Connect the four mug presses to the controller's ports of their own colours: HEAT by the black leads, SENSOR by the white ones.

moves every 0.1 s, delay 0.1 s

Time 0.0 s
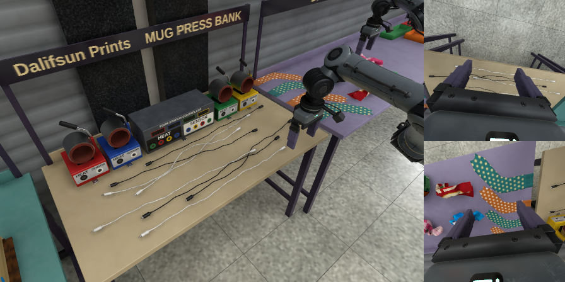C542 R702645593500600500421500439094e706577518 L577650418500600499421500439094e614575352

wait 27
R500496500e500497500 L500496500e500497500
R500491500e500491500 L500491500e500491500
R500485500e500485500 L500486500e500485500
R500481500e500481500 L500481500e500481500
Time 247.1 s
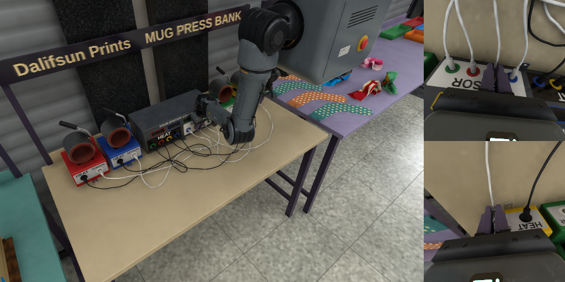C542 R571723586484596521421500439010e651637539 L482723525480594526421500439010e524647429

hold
L492495510
hold
hold
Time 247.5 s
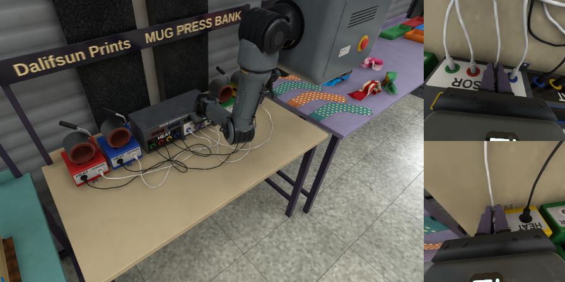C542 R571724586484597521421500439010e651637539 L482723525480595526421500439010e524647429

hold
L494497507
L495498505
L497500503502500502500
L499501501
L500502500
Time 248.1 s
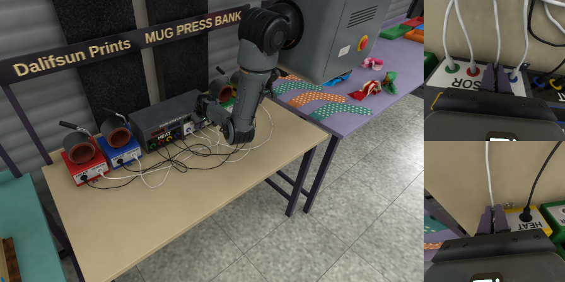C542 R571723587484596521421500439010e651637539 L482723525479594527421500439010e524647428

L501502499
L501502498
hold
hold
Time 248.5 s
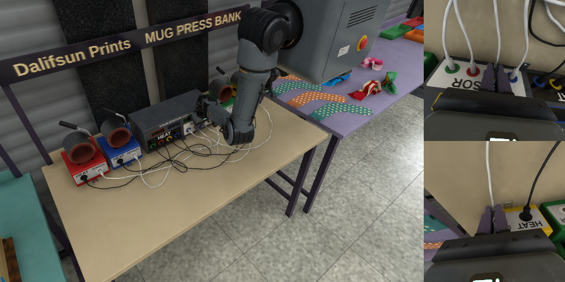C542 R570723587484596521421500439010e651637539 L482723525478593528421500439010e525647427

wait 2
L500501499499500500516
L500501500
L499501501
hold
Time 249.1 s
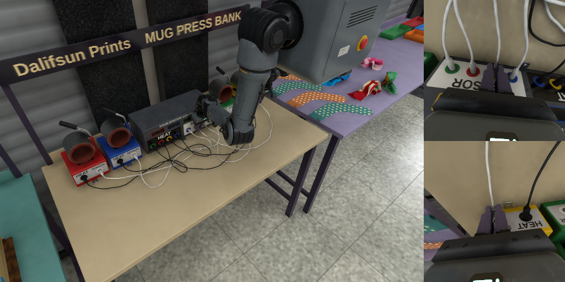C542 R570723587484596521421500439010e651637539 L482723525478594528421499439010e524647427

hold
L500500501
hold
hold
hold
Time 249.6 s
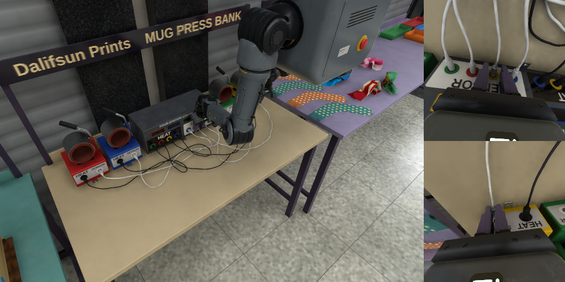C542 R570723587484596521421500439010e651637539 L482723525478594527421499439026e524647428

hold
R499500501
R498500503
R497500504500501500500
R496500504
hold
